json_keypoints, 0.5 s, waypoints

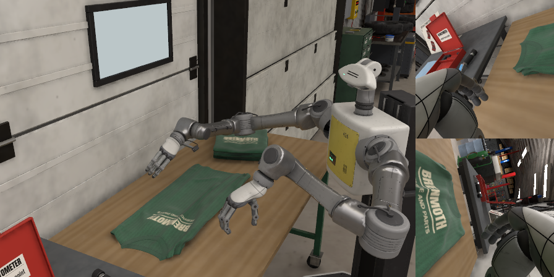R 823 -165 948, 68 8 -73, 18 94 27, 74, tips 11 6 134, 25 96 136, 7 96 135, -11 97 131. L 591 293 971, 0 0 -100, -99 -15 0, 75, tips 11 -5 134, 25 -96 136, 7 -96 135, -11 -97 131. Base. Camera 877 1383 1697, -16 -92 -37, -98 17 -1
{"right": {"points": [741.2, -175.0, 1035.4, 813.9, -210.1, 934.8, 831.2, -120.9, 960.5], "thumb": [11.2, 5.8, 134.2], "index": [24.9, 96.4, 135.6], "middle": [6.6, 96.4, 135.4], "ring": [-11.3, 96.8, 131.3]}, "left": {"points": [591.3, 293.6, 1091.0, 544.3, 286.3, 971.1, 638.2, 300.3, 971.0], "thumb": [11.1, -5.0, 134.3], "index": [25.0, -96.1, 135.5], "middle": [6.6, -96.1, 135.2], "ring": [-11.2, -96.7, 131.4]}, "base": [0.0, 0.0, 0.000]}

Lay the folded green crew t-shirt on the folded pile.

{"right": {"points": [770.8, -183.6, 1060.4, 764.0, -220.2, 936.9, 810.9, -138.6, 946.4], "thumb": [11.7, 5.7, 134.3], "index": [24.9, 96.9, 135.6], "middle": [6.6, 97.0, 135.5], "ring": [-11.3, 97.0, 131.3]}, "left": {"points": [591.3, 293.7, 1091.0, 544.2, 286.4, 971.1, 638.2, 300.4, 971.0], "thumb": [10.7, -5.1, 134.2], "index": [24.9, -95.9, 135.5], "middle": [6.6, -97.0, 135.2], "ring": [-11.2, -96.6, 131.4]}}
